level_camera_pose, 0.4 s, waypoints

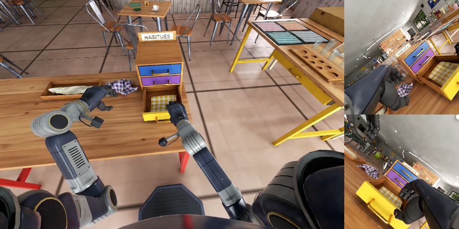R -9 518 376, -20 80 57, -27 -60 75, 35, tips 15 22 124, 21 72 125, 4 72 125, -13 73 122, -27 75 110. L -263 421 374, 12 86 49, -21 50 -84, 40, tips 15 -19 124, 21 -74 126, 4 -74 125, -13 -75 122, -28 -76 109. Base. Head -6 54. Camera 662, 0 81 58, 100 0 0
R498630344480580557473440575035t500500500i500500500m500500500r500500500l500500500 L434605343512586549479550416040t500500500i500500500m500500500r500500500l500500500 B500500500 E500500

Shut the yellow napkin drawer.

R487642333491553584495415553036t500499500r500501500 L434605344512586549479550416040t500499500i500501500m500501500l500501500
